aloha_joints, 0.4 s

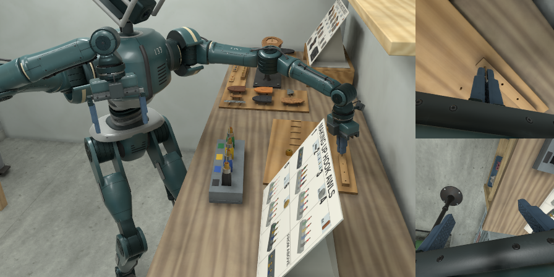R joints 115 50 -86 107 -75 103 -106, 428 -217 1115, 14 0 -99, 26 97 4, 110. L joints 90 39 -107 36 96 -77 -108, 602 485 871, 3 13 -99, 97 -25 0, 3. Torso joints 358. Base. Camera 1298 -543 1565, -72 49 -48, 57 82 -2
[1.563, 0.688, -1.865, 0.621, 1.678, -1.352, -1.888, 0.03, 2.005, 0.880, -1.495, 1.865, -1.301, 1.802, -1.856, 1.00, 0.358, 0.000, 0.000, 0.000]

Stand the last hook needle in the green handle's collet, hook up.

[1.637, 0.710, -1.847, 0.660, 1.656, -1.425, -1.879, 0.00, 2.005, 0.881, -1.495, 1.865, -1.301, 1.802, -1.856, 1.00, 0.358, 0.000, 0.000, 0.000]
